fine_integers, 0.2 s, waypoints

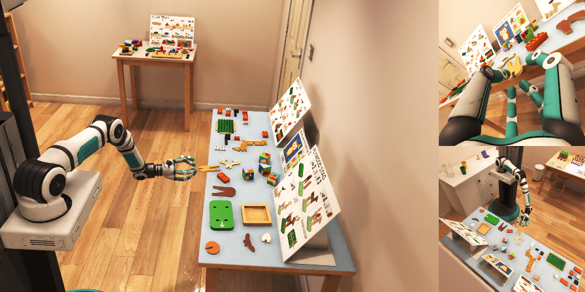R 472 601 14, 98 20 0, 0 0 -100, 26, tips 0 -18 146, 49 -16 147, 13 18 147, -13 18 147, -49 -16 147. Base. Camera 583 -864 1048, 1 85 -52, 100 2 5
47226,60138,1361,-13015,10623,-10592,2596,0,-1803,14624,4895,-1619,14677,1316,1826,14659,-1338,1796,14663,-4903,-1597,14698,0,0,0

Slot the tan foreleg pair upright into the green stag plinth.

50715,60710,861,-13014,10623,-10595,2595,0,-1789,14619,4949,-1648,14698,1333,1793,14631,-1336,1784,14666,-4904,-1576,14685,4,-84,3
